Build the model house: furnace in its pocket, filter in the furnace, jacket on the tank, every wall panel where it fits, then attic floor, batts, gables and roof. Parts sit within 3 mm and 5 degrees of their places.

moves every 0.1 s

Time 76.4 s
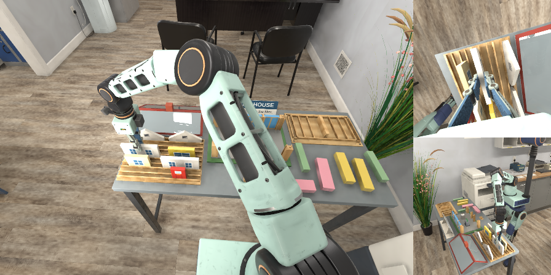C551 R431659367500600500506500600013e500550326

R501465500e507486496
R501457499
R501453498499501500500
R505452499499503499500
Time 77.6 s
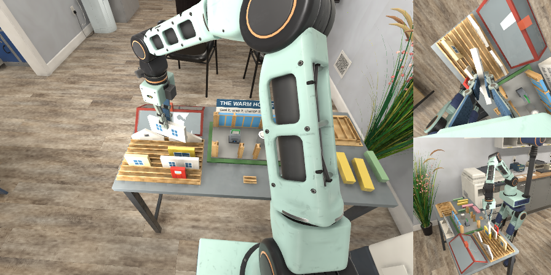C551 R466629371500600500542500591013e526524315

R549498506499514500500
R549498506500514500500
R550499506500514499500
R550499507500515499500
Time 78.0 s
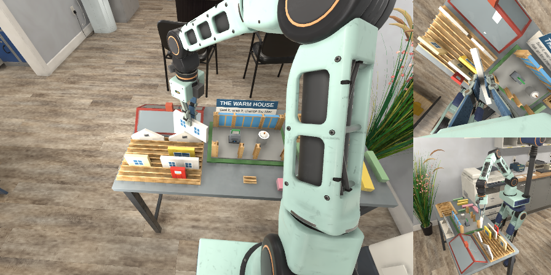C551 R488629374499600500560501580013e536518309

R549499508500515500500
R548499508499514500500
R548499507499514499500
R549501506500514499500
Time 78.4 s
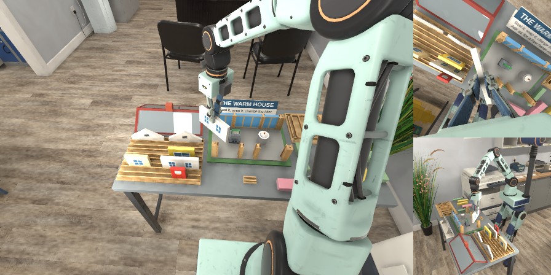C551 R510628377499600499577501564013e544516306

R551502505500514499500
R550502505500514500500
R548501506500515500500e518500496
R549501505500515499500
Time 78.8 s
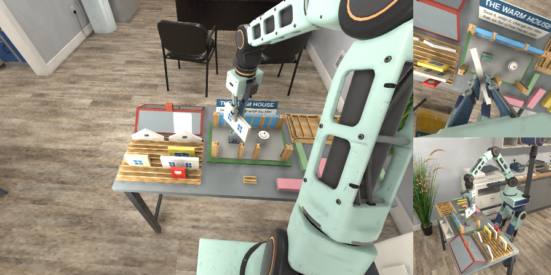C551 R532629379499600499589501546013e551515303

R549500505500514499500
R549500505500514499500
R550500506500514500500
R550500506500514500500
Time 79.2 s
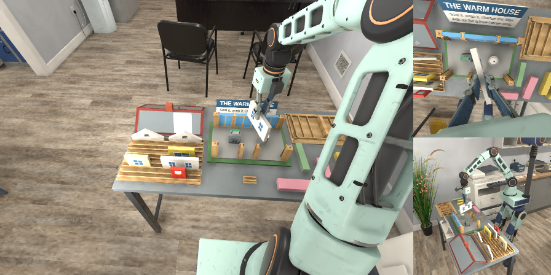C551 R551629381500600499596501528013e558517303

R549499506500515499500
R549499506501515499500
R547500506501514500500
R542506504500512500500
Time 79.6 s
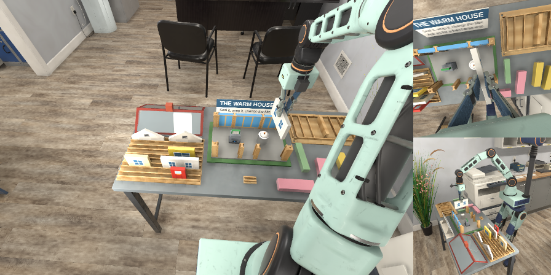C551 R576629383499600500600501504013e564520304

R532511504500510499500
R519514502500506499500
R507513501
R502510500
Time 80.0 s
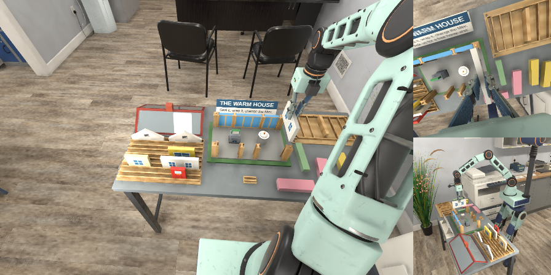C551 R585635384499600499600501494013e568524307

R500505500
R500503500
R500503500
R500504500
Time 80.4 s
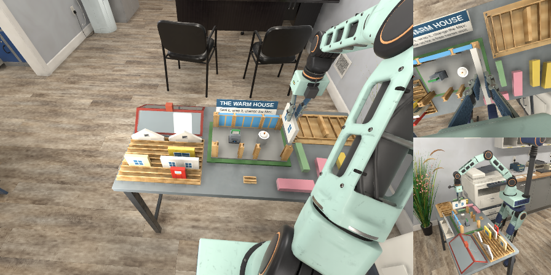C551 R586637384500600500600500494013e568525307

R500504500e505502499
R500503500
R501502500500501500500
R500501500
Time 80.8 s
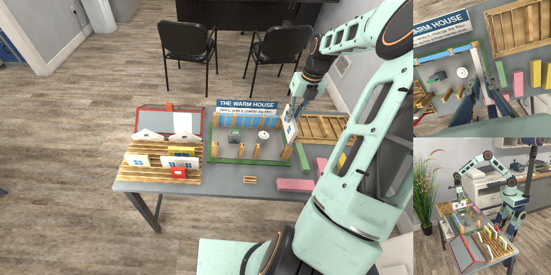C551 R586638384500600500600500494013e570526308

hold
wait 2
R500500500
R501501500
R501502499
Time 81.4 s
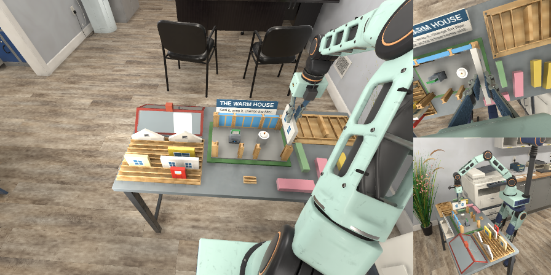C551 R586639384500600500600500493013e570526308

R500502499
R500503500
R500503500
R500504500
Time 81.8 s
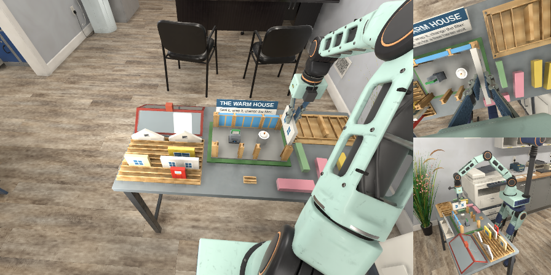C551 R586640384500600500600500493013e570526308

R500504500
hold
hold
hold
R500504500
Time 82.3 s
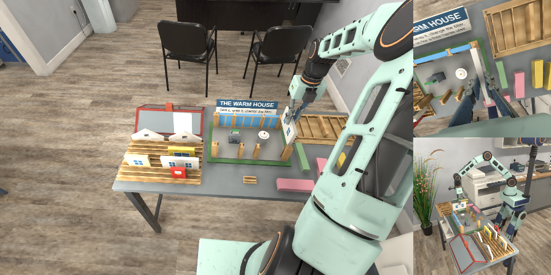C551 R586641384500600500600500493013e570527308

R499508500
R499512499
R500513499
R500514500
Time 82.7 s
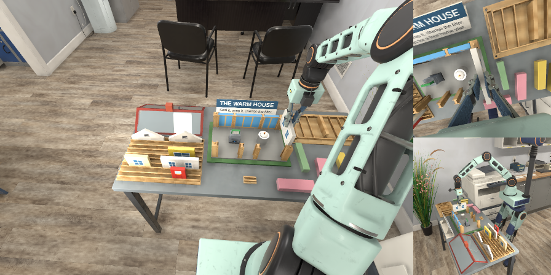C551 R586646384500600500600500493013e571528310

R500515501
R500516500
R500516500
R500514500
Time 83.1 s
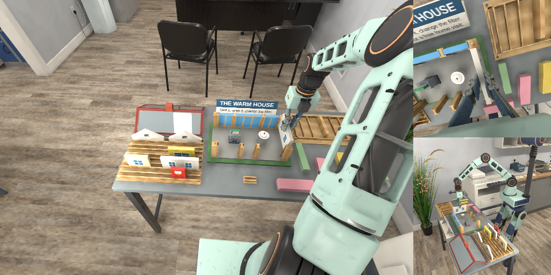C551 R586653384500600499600500493013e572532312

R500513501
R500511500
R500510499
R500507499
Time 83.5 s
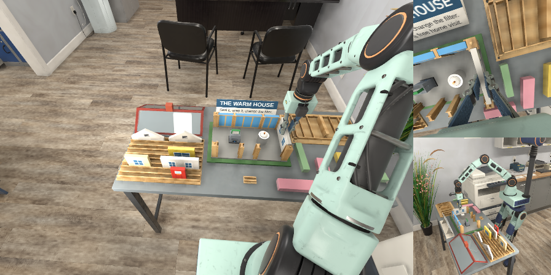C551 R586658384500600499600500493013e572534314

R501505500
hold
R500501500
hold
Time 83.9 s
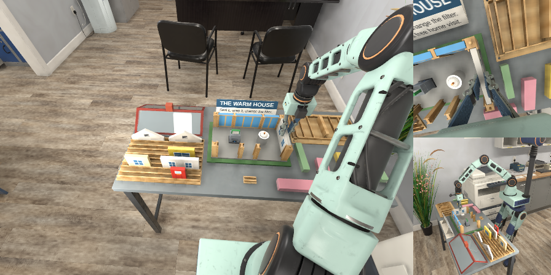C551 R586659384500600500600500493013e573535315

hold
R500501500500500500515
hold
hold
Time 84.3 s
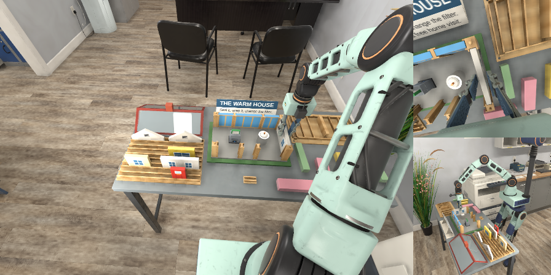C551 R586660384500600500600500493029e572535315

hold
hold
hold
R500493500
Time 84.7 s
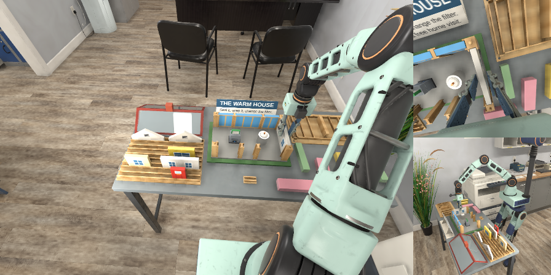C551 R586659384500600500600500493028e572535315

R501485500
R500476499
R497470498
R485468495
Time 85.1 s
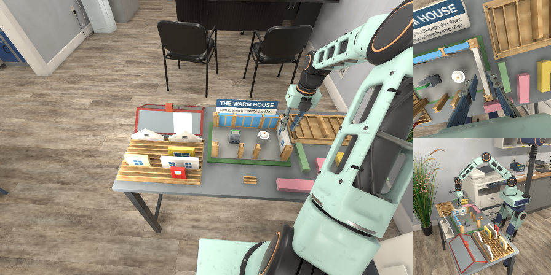C551 R586650383500600500600500493028e571530311

R473471493500498501500
R467483492500492500500
R467495491499486500500
R466500491499483500500
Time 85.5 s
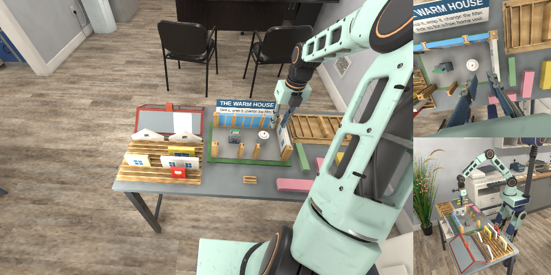C551 R572642380500600500600500505028e565522306

R467500491500482500500
R467499491500482500500
R467500490499483501500
R467500490499483501500
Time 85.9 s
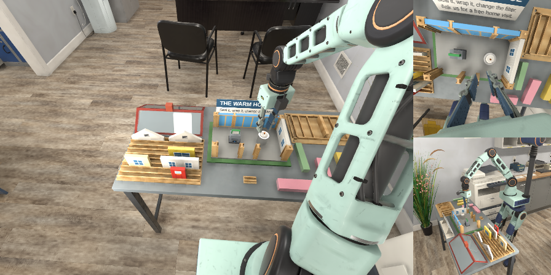C551 R556642376500600499594500534028e560519304

R468500490500482500500
R467499491500482500500e494496497
R467500491500482500500
R467500490500482500500
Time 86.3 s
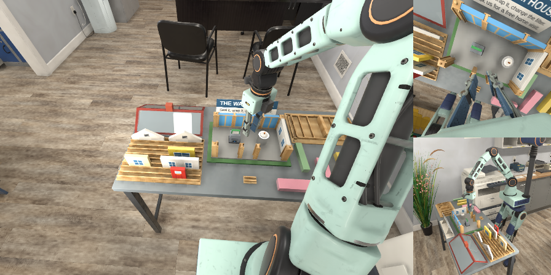C551 R541642372500600500581500559028e557517303

R466500490500483500504
R465500491499483501500
R467501491499482501500
R468500491500482500500
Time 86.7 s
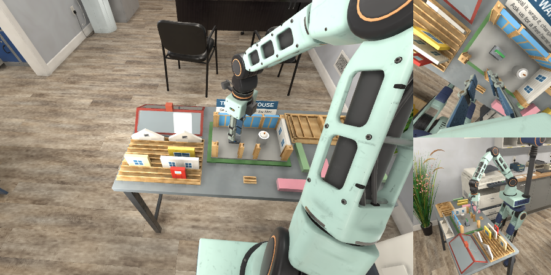C551 R526642368500600499562500578032e553516303

R467499490500483500500
R466499490500483500500
R466499491500482500497
R466499491500482501500
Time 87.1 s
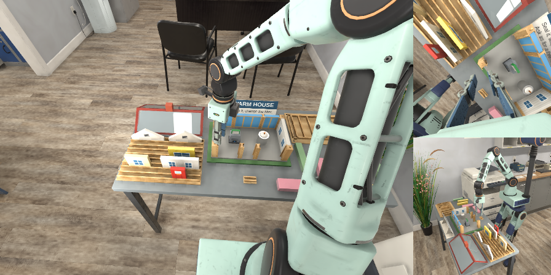C551 R512641364501600500542500591032e548515304

R466500491500482501500
R467501490500483500500
R466501489499483500500
R464501489499486500500e490506509
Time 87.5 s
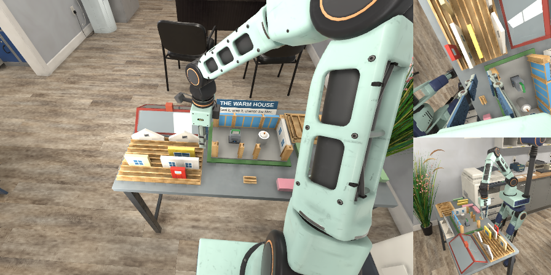C551 R495642359501600499514501599029e543517307

R461501490500490500500
R458502490500494500500
R458505489
R467519491500500501500
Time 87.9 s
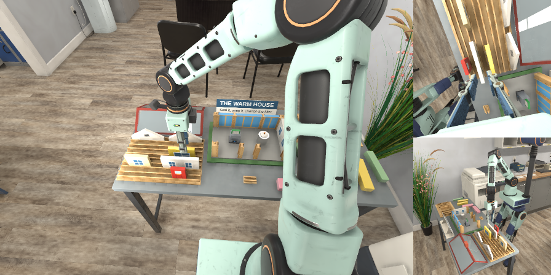C551 R477644355501600499506501600029e535520311

R477533494
R487538496
R495533498
R500525499
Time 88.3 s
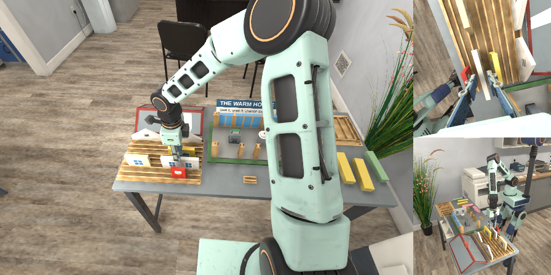C551 R472659353501600499507501600029e527527318

R501517499
R500509500
hold
hold
hold
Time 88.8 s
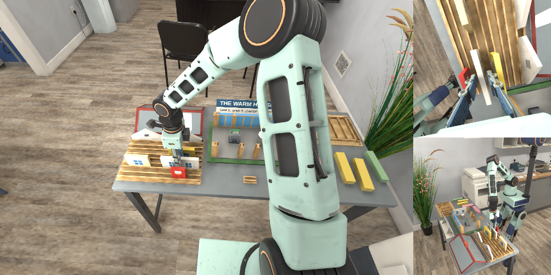C551 R472662353500600499507501600029e526529320

R500500500500500500478
hold
hold
hold
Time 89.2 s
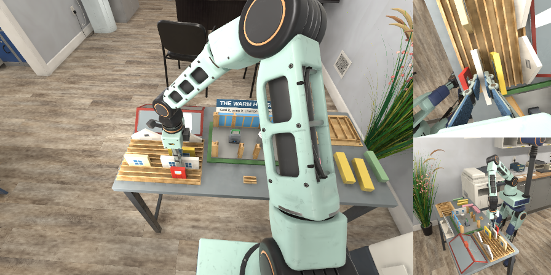C551 R472662353500600499507501600014e526529320

hold
hold
hold
hold
R501492500
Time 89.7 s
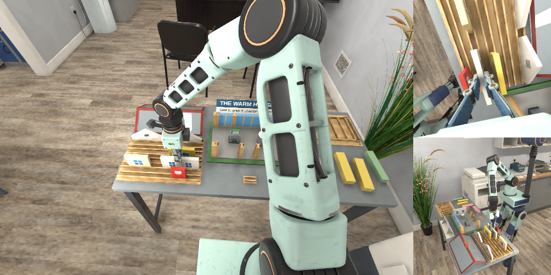C551 R472662353500600499507501600013e526529320

R501484500
R501475499
R500469499
R500459500
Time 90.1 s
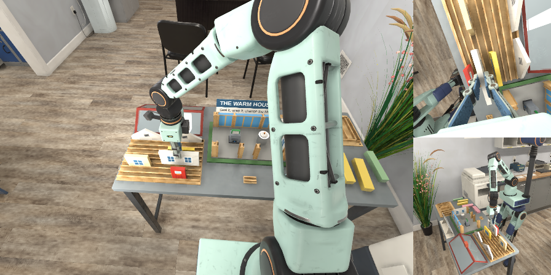C551 R473650353500600500507500600013e529524315

R501453501e513482481
R501456502500503500500
R503463504500507500500
R507474507499511500500
